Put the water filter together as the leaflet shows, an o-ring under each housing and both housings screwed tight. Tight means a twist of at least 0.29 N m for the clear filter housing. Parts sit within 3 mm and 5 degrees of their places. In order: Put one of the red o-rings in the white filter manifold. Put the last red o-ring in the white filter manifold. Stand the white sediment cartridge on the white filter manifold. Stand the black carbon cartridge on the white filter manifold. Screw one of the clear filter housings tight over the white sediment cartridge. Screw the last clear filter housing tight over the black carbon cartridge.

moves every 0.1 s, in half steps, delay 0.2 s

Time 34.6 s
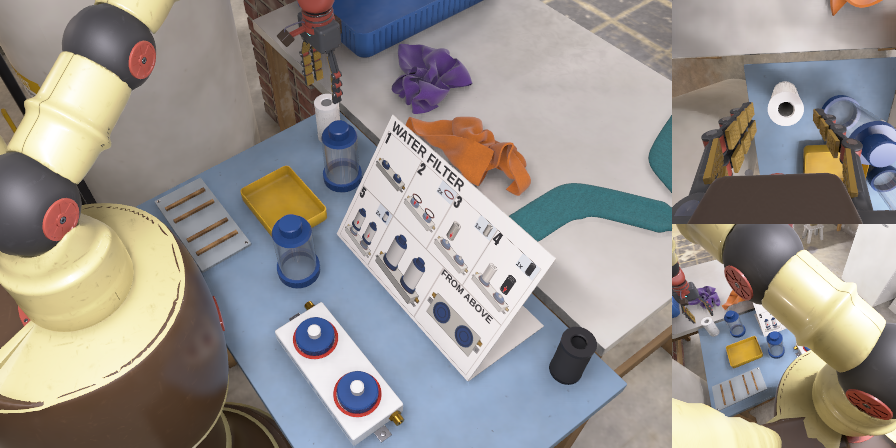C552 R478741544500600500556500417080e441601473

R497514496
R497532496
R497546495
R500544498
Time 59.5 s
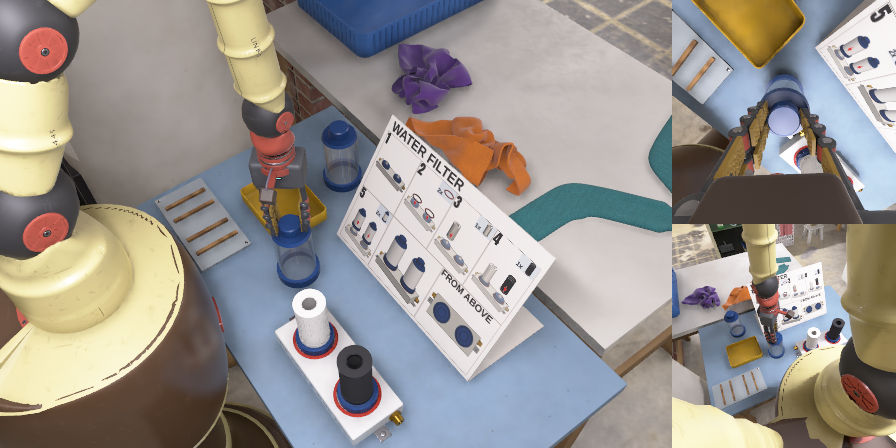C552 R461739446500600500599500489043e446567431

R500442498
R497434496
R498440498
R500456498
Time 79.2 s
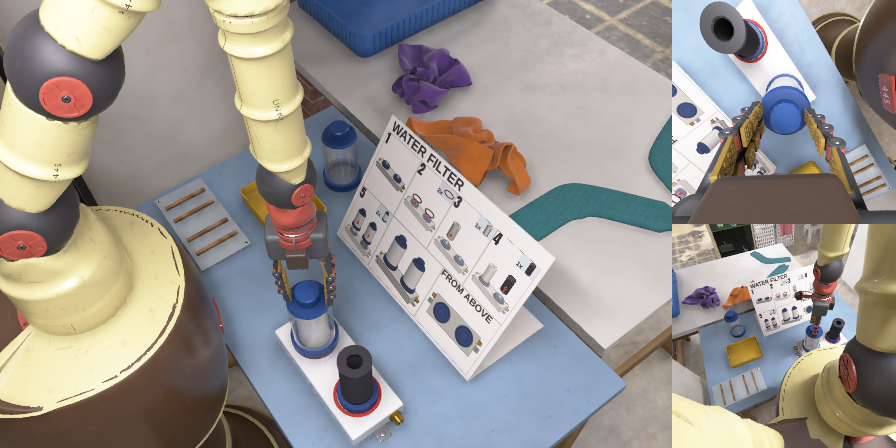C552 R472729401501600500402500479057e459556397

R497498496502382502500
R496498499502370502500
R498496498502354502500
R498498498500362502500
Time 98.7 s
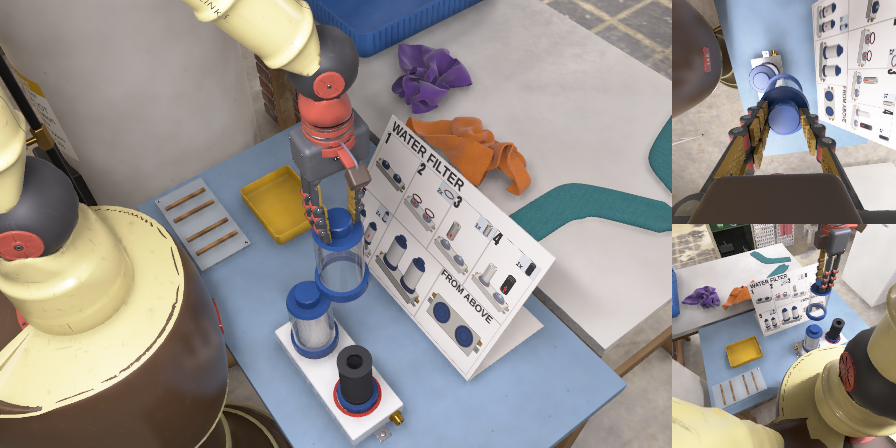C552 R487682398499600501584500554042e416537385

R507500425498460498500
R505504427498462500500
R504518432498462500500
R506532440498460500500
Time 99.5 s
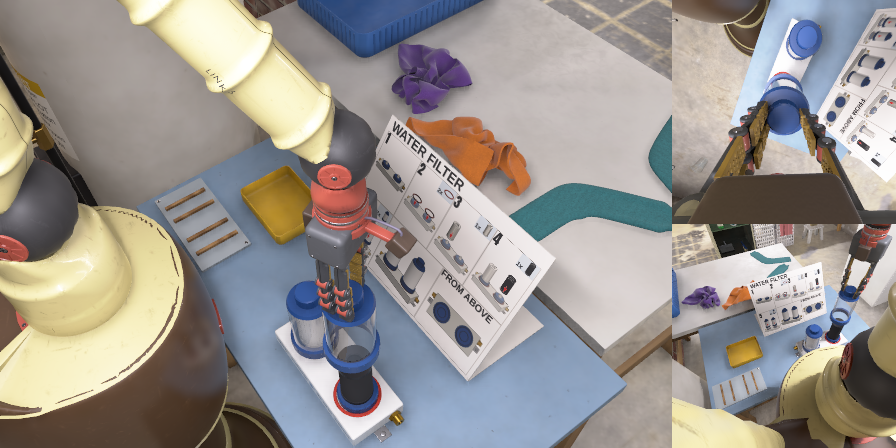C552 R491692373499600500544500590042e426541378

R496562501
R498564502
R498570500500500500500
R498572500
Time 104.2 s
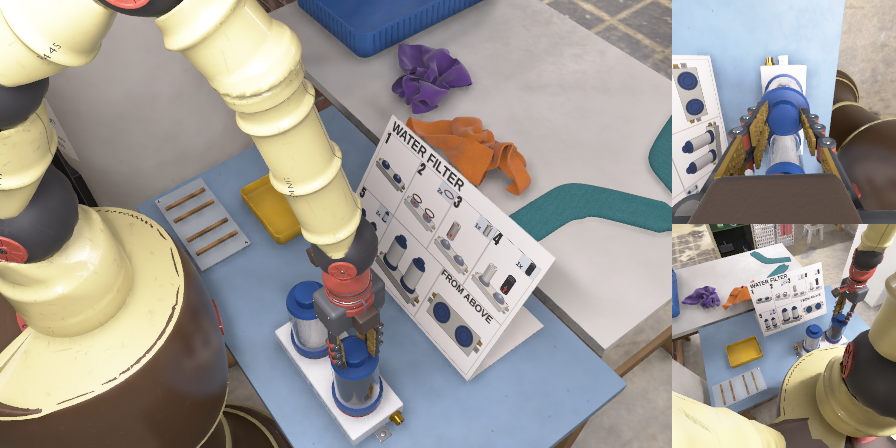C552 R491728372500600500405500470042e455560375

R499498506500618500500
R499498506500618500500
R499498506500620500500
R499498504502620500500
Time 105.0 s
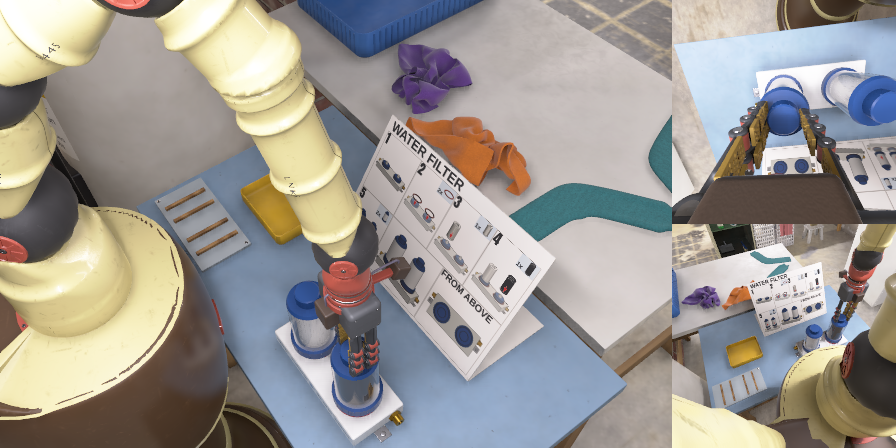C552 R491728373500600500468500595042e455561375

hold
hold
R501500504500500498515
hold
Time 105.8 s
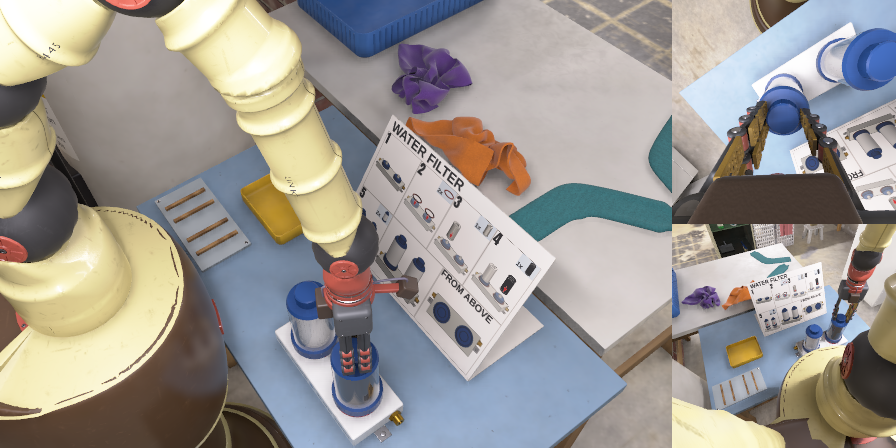C552 R491729373500600500489500599051e455561376

R496494499502492500500
R496496499500454500500
R496498501500412500500
R498498500500386500500
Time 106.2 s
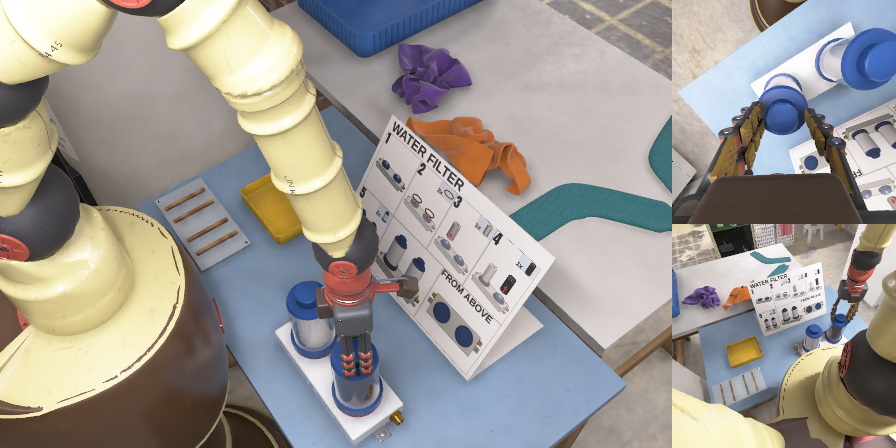C552 R491728373500600500478500598057e455561375

R498496500500382500500
R498496500500380500500
R498496498500380500500
R498496498500382500500
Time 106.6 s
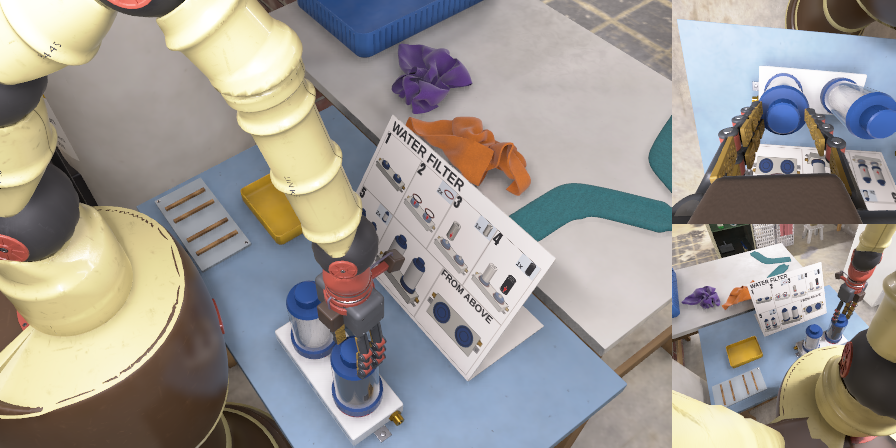C552 R491728373500600500420500560057e455561376

R498496498500382500500
R496496501500382500500
R496498501500380502500
R498498500500380502500
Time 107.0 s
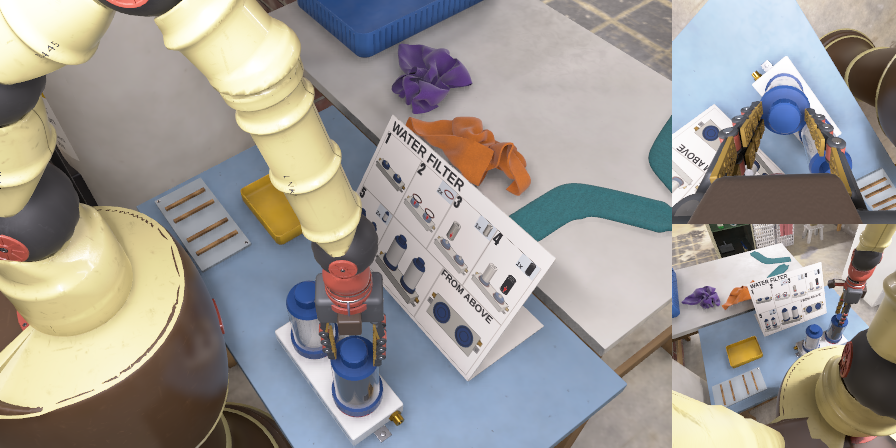C552 R491728373500600500404500471057e454561376

R498496498502382500500
R498496498502382500500
R496496499500382500500
R498498500500380500500
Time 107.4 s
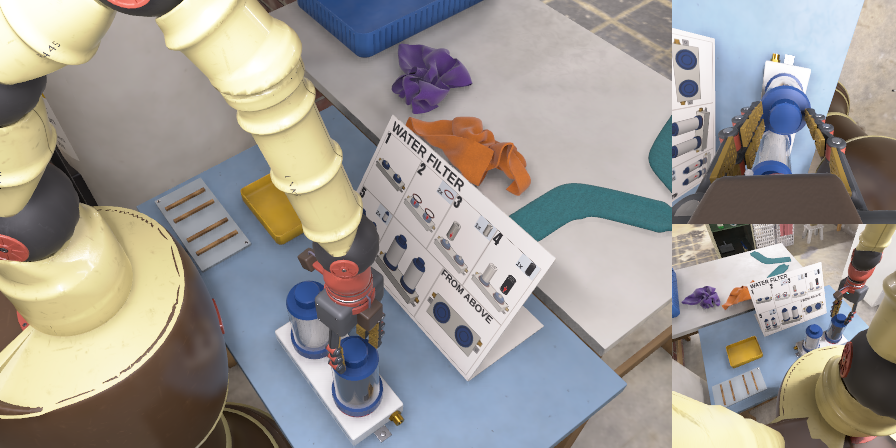C552 R491728373500600500448500414057e454561375

R498498500500382500500
R498498500500382500500
R498496500500382500500
R498496500500380500500
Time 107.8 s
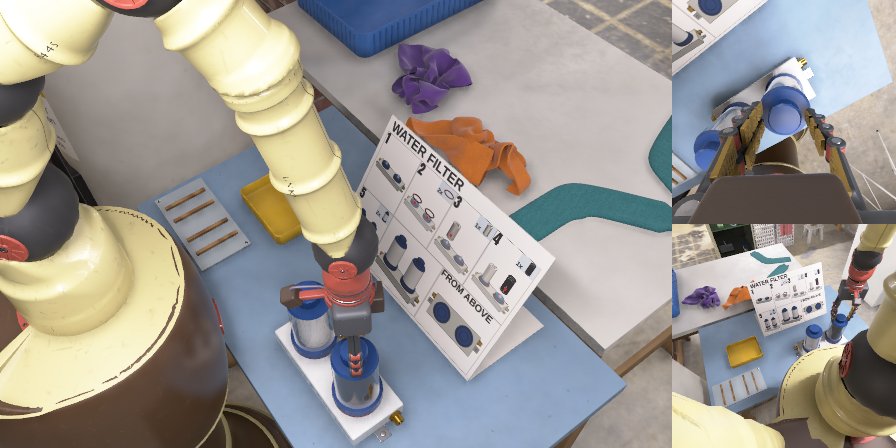C552 R491728373500600500538500408057e455561375

R498496500500380500500
R498498500502380500500
R498498500502382500500
R498498500500382500500
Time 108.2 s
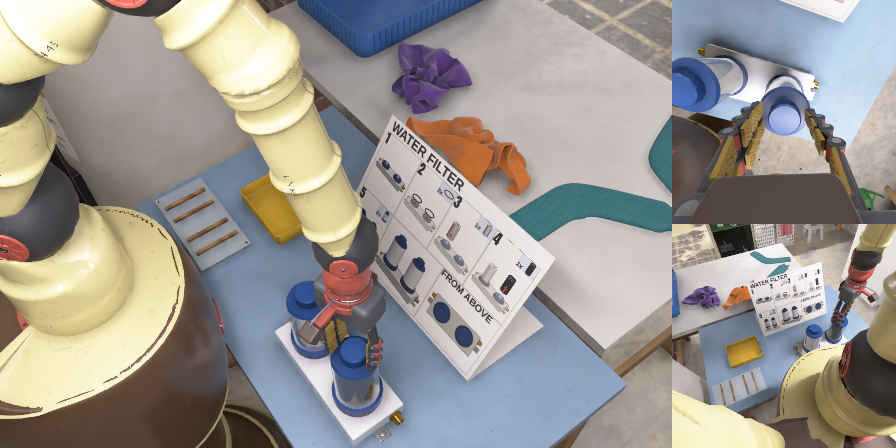C552 R491728373500600500591500457057e454561375

R498496500500382498500
R498496500500382500500
R498496500500382500500
R498496500500380500500
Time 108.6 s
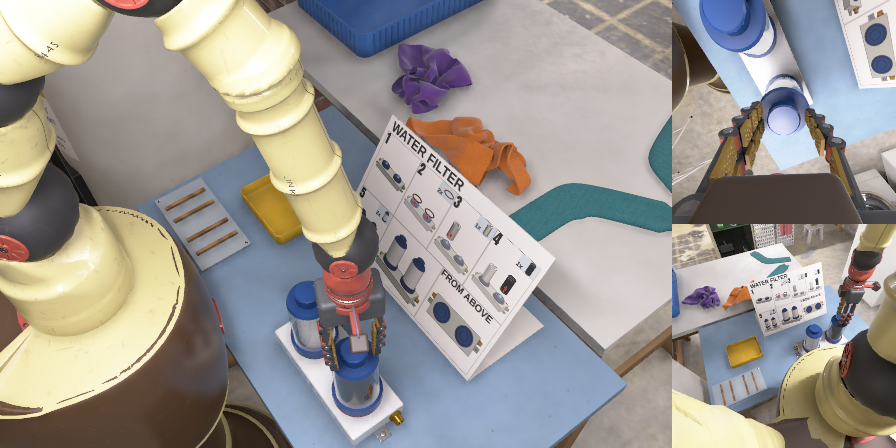C552 R491728373500600500592500538057e454561375

R498496500502388500500
R496498499500428500500
R498498498500470500500
hold
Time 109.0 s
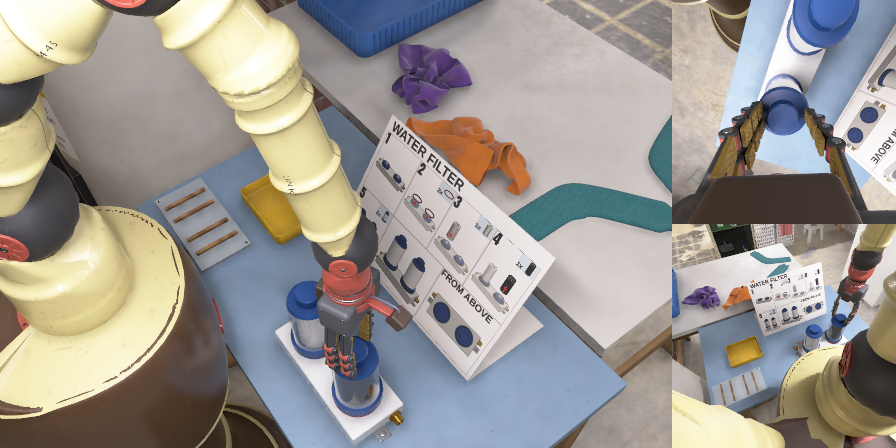C552 R491728373500600500535500594057e454561375

R498496500500500500476
hold
hold
hold
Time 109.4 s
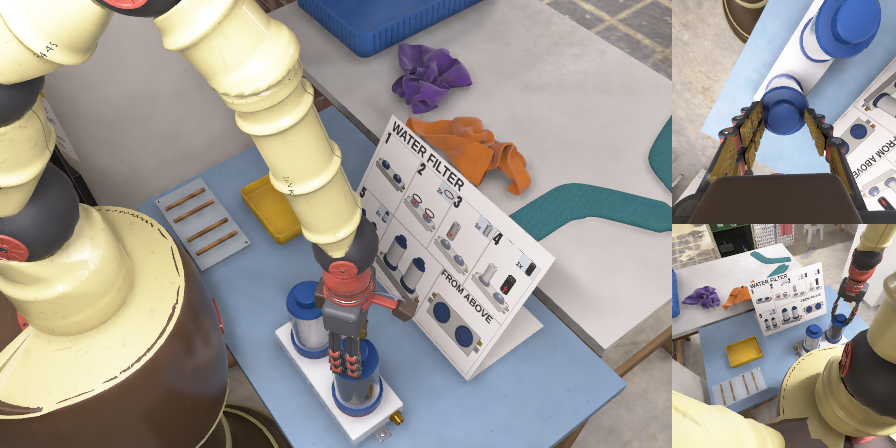C552 R491728373500600500532500595057e454561375

hold
hold
hold
hold
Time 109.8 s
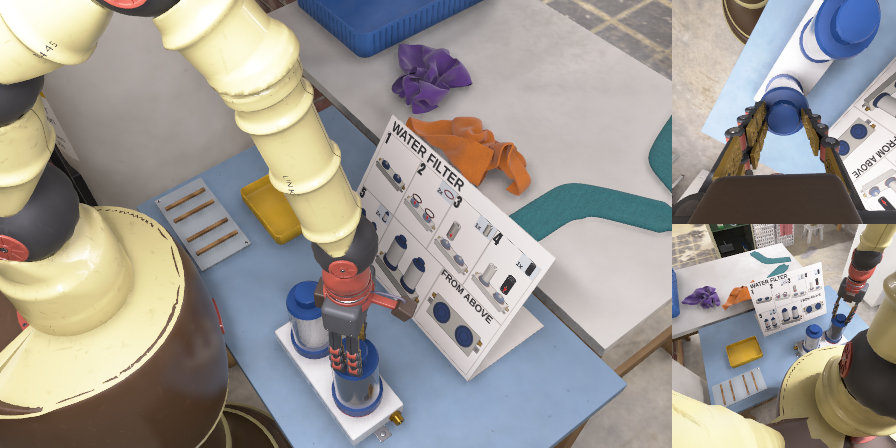C552 R491728373500600500532500595043e454561375

R498498500500508500500
R498498500500546500500
R498498500500590500500
R498498500500614498500
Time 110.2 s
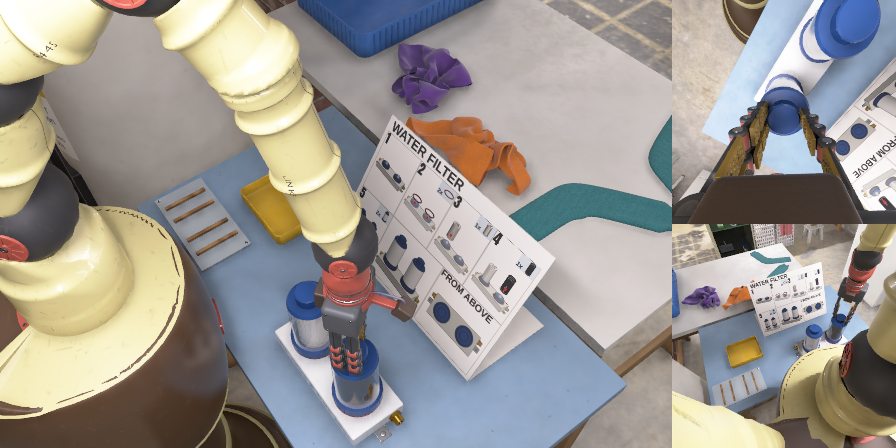C552 R491728373500600500543500590042e454561375

R498498500500620498500
R498498500500620500500
R498498500500620500500
R498498500500618500500
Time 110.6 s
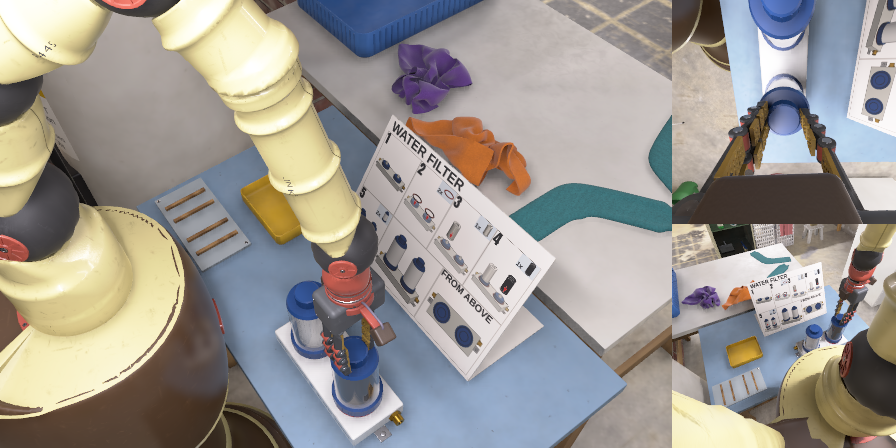C552 R491728373500600500595500530042e454561375

R496498501500618500500e511500502
R496498501500618500500
R496498501500620500500
R496498501500620500500
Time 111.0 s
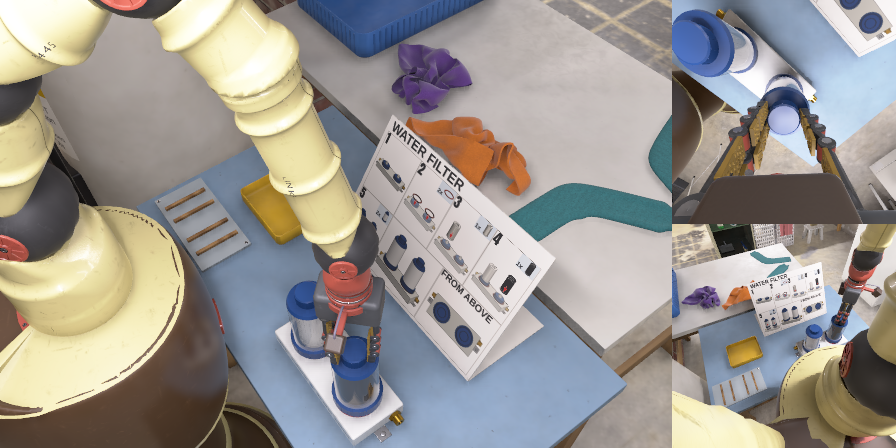C552 R491728373500600500591500459042e455561375

R496498503500620500500
R496498503498618500500
R496498503498618500500
R496498503498618500500
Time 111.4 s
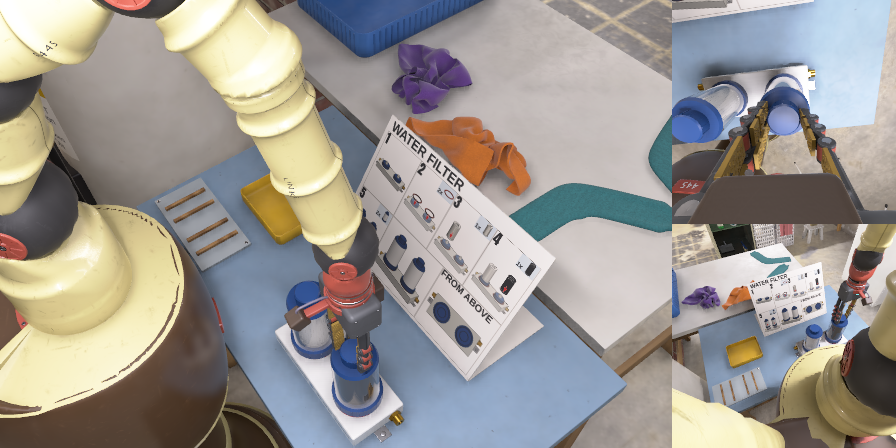C552 R491728373500600500521500402042e455561375

R496498503498620498500
R496498503498620498500
R496498503498618500500
R496498503500618500500
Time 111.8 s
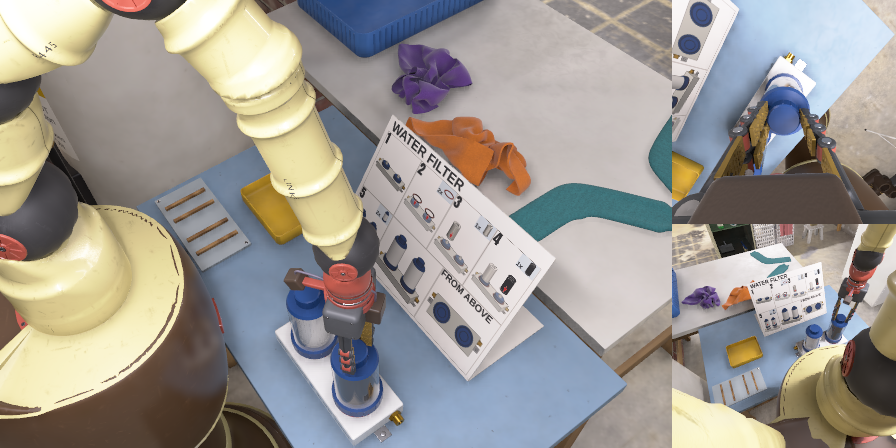C552 R491728373500600500450500414042e454561375

R496498503500618500500
R498498502500618500500
R498498502500618500500
R499498504500620500500
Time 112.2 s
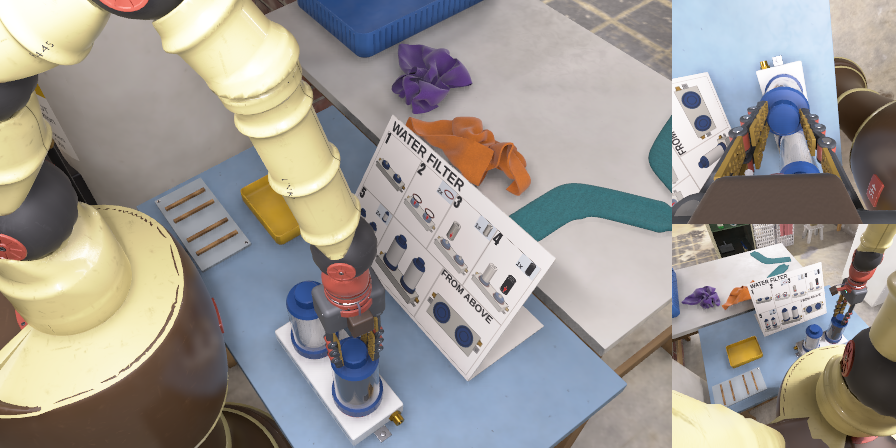C552 R491729373500600500401500489042e454561375

R499498504500620500500
R498498502500618500500
R498498502500618500500
R498498502500618500500
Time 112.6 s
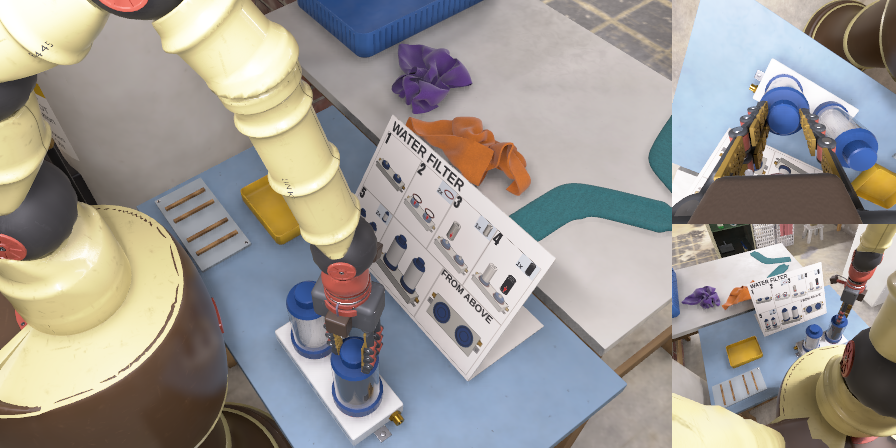C552 R491729373500600500425500566042e454561375

R498498502500612500500
R498498502500572500500
R498498502500530500500
hold
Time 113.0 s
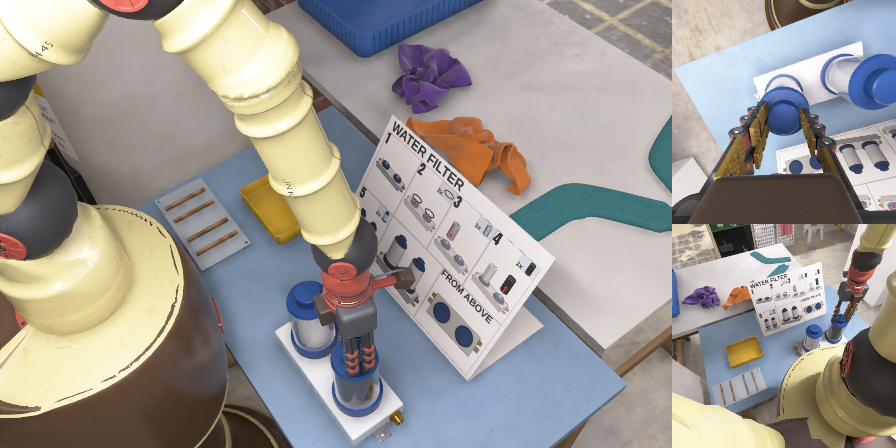C552 R491729373500600500484500599042e454562375

hold
R498498502500498500515
hold
hold
hold
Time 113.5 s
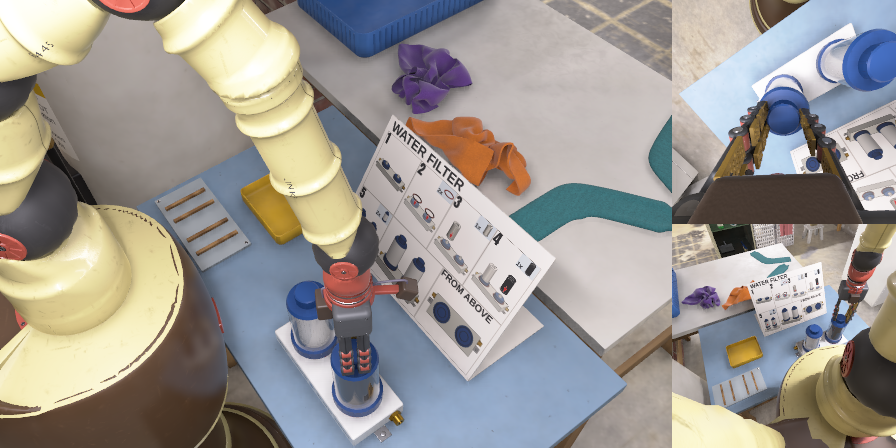C552 R491729373499600500490500599042e454562375

hold
hold
hold
hold
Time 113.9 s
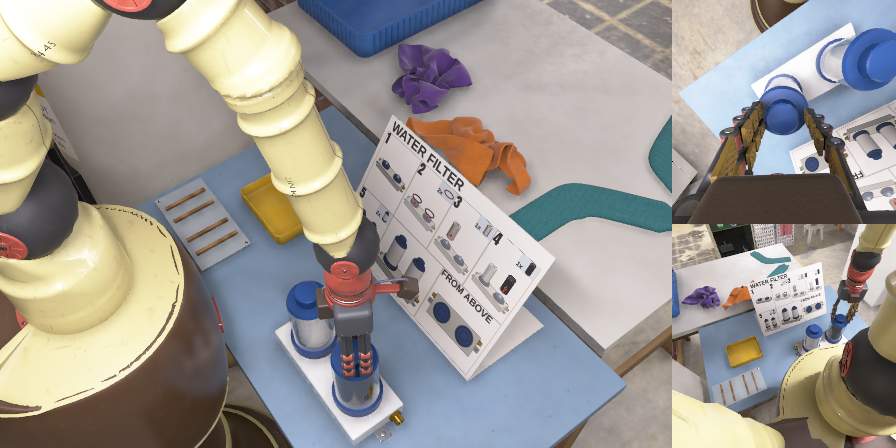C552 R491729373499600500489500599057e454562376

R498496498502494498500
R498496500502456498500
R498496500500412500500
R498496500500388500500
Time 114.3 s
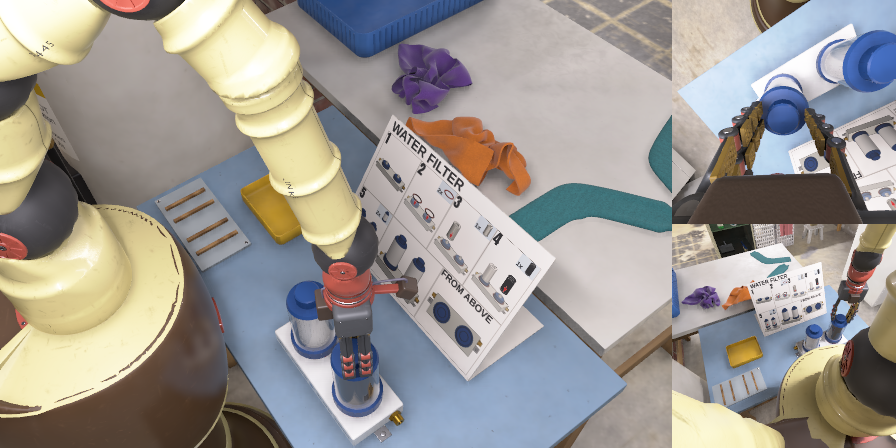C552 R491729373500600500479500598057e454562375

R498498500500384500500
R498498500500384500500
R498496500500382500500
R498496500500384500500
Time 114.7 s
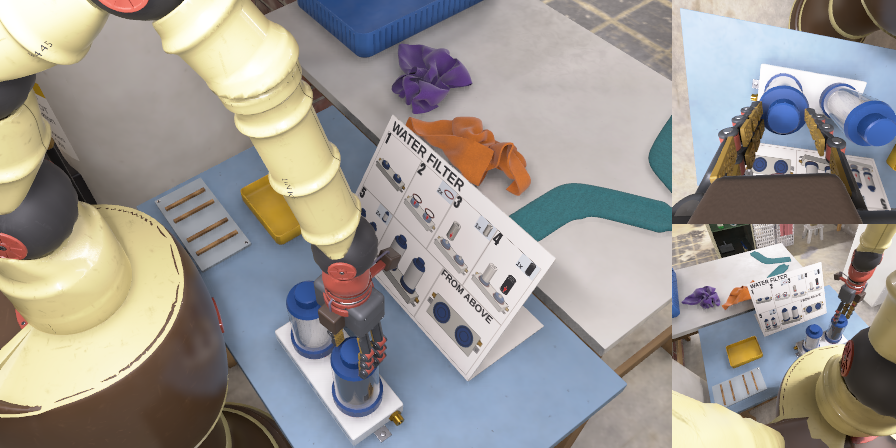C552 R491729373500600500410500544057e454562375

R496496499500384500500
R498498498500384500500
R498496500500384500500
R498498500500384500500
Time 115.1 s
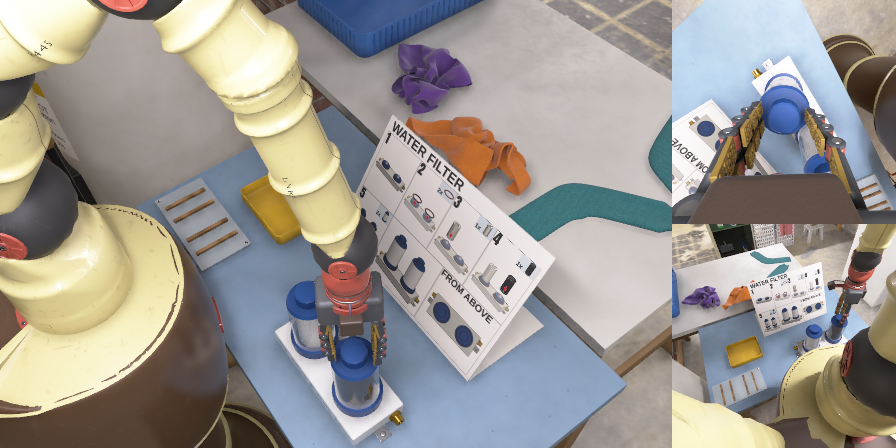C552 R491729373500600500403500474057e454562375

R498496500500384500500
R498498498500384502500
R498496500500384500500
R498498500500384500500
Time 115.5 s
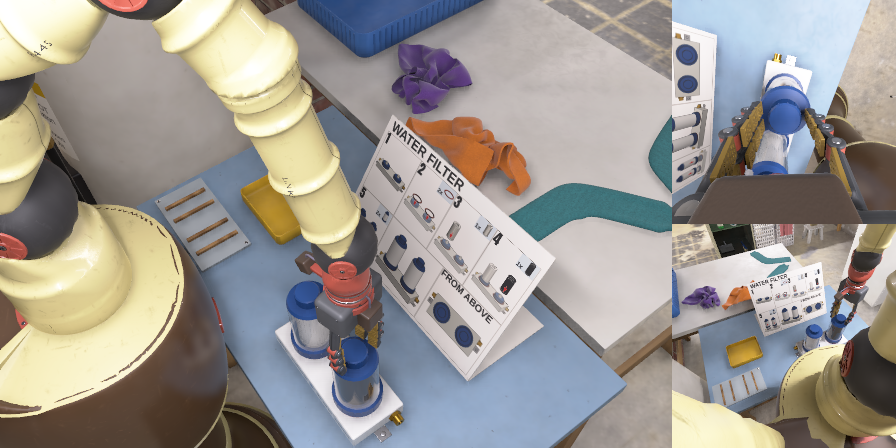C552 R491729373500600500462500408057e454562375

R498496500500382500500
R496498501500382500500
R498496500500384500500
R498498498500384500500
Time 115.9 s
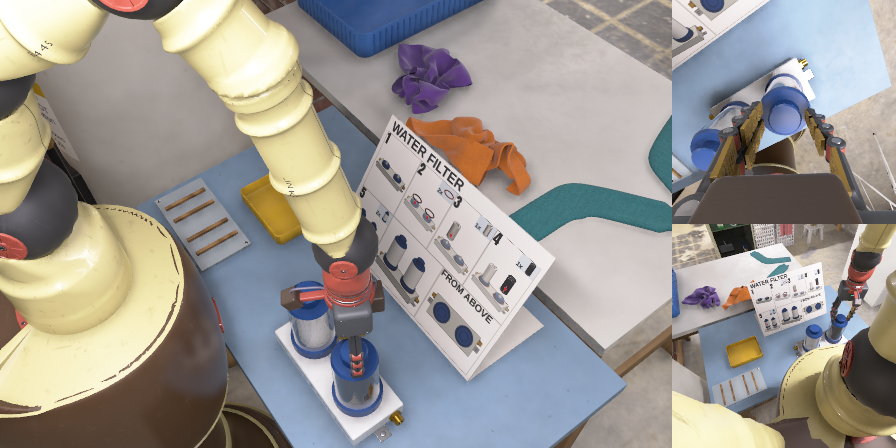C552 R491729373500600500542500409057e454562376

R498496498500384500500
R498498500500384500500
R498496500500384500500
R498496500500384500500
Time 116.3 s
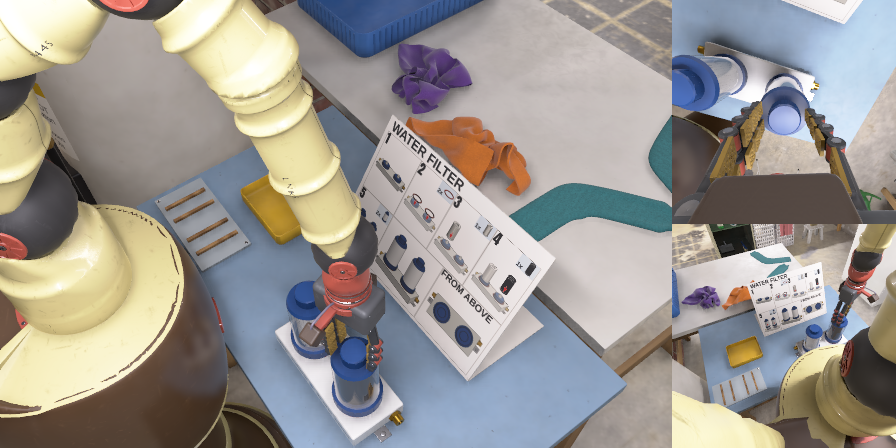C552 R491729373500600500595500468057e454561375

R496496501500384500500
R498498500500384500500
R498498500500390500500
R498498500500428500500
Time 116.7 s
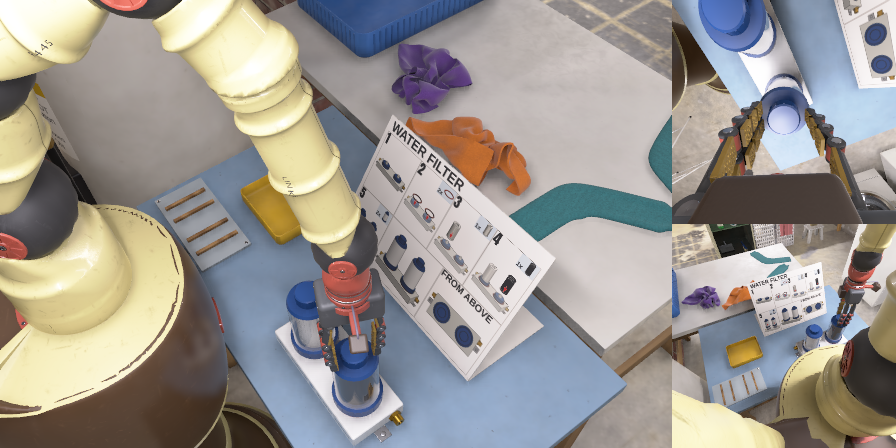C552 R491729373500600500588500547057e454561376

hold
hold
R498496500500500500475
hold
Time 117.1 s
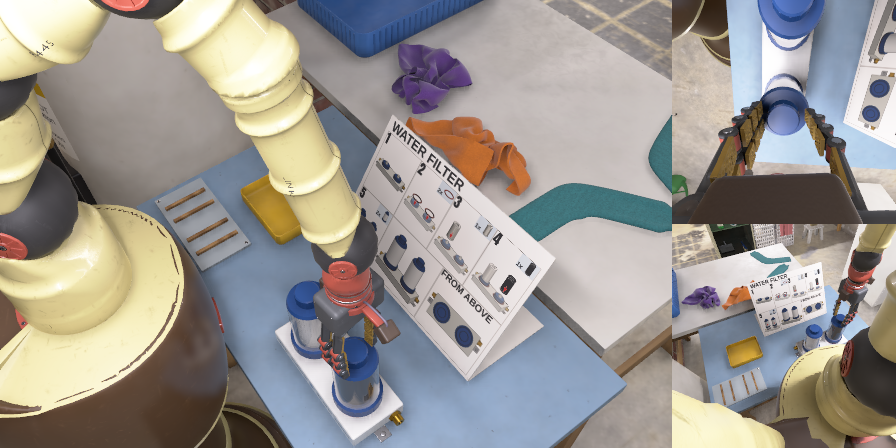C552 R491729373500600500576500565057e454561376

hold
hold
hold
hold
hold
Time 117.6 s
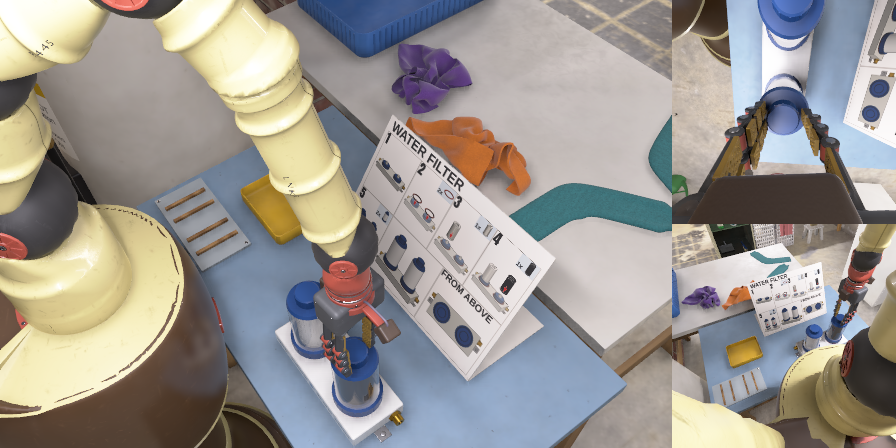C552 R491729373500600500576500565043e454561376

hold
R498498500500508500500
R498498500500544500500
R498498500500582500500
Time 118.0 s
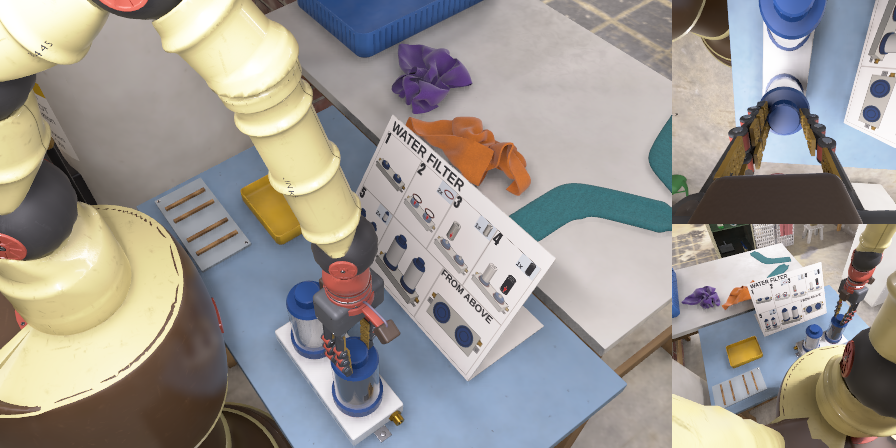C552 R491729373500600500577500564042e454561376

R498498500500604500500
R498498500500608500500
R498498500500608498500
R498498500500608498500
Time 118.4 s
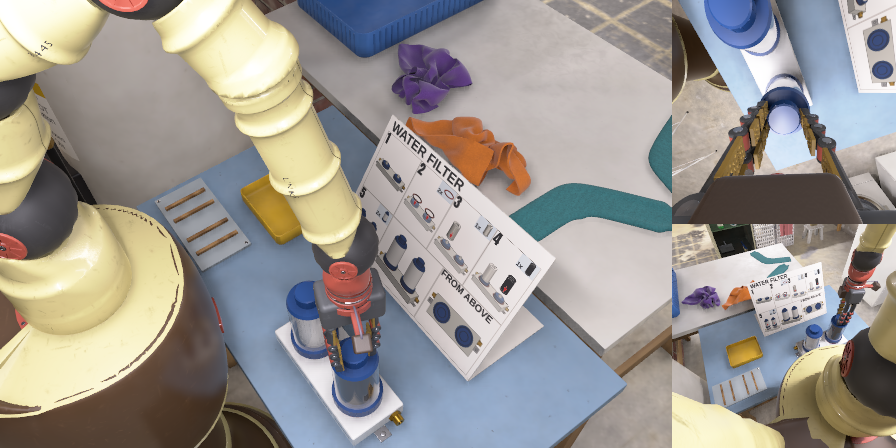C552 R491729373500600500600500496042e454562375

R498498500500608498500
R498498500500610498500
R496498501500610498500
R496498501500608498500
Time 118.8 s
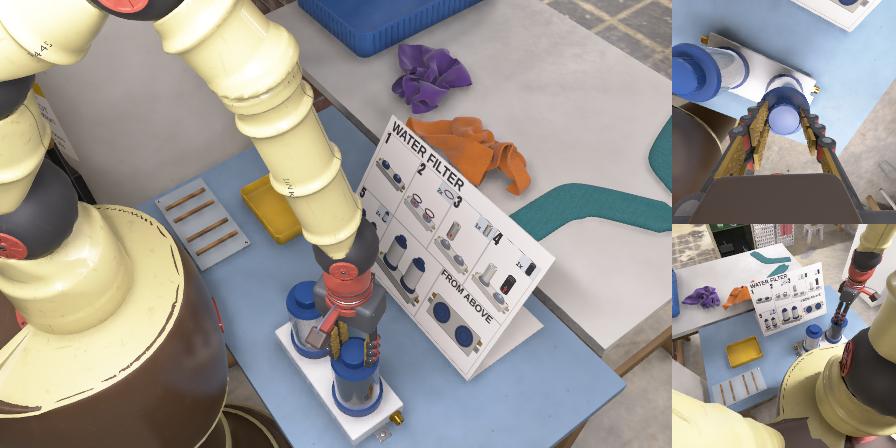C552 R491729373500600500569500427042e454562375

R496498501498608500500
R496498503498608500500
R496498503498608500500
R496498503498608498500
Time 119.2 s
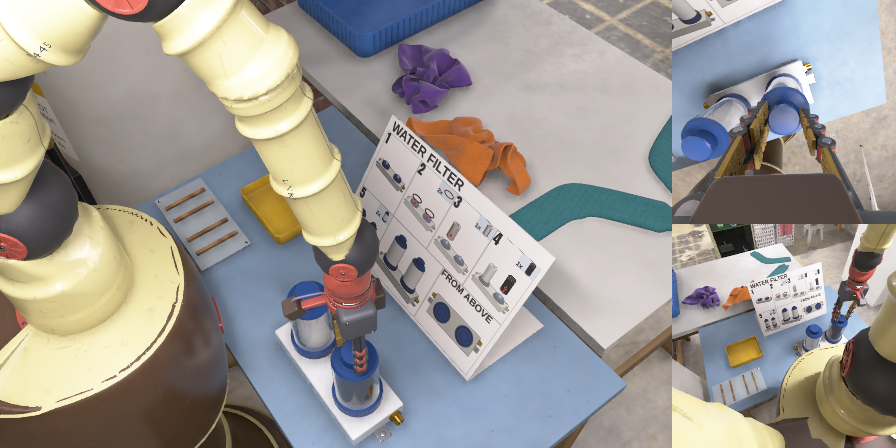C552 R491729373499600500509500400042e454562375

R496498503498608498500
R496498503498608500500
R496498503500608500500
R496498503500608500500
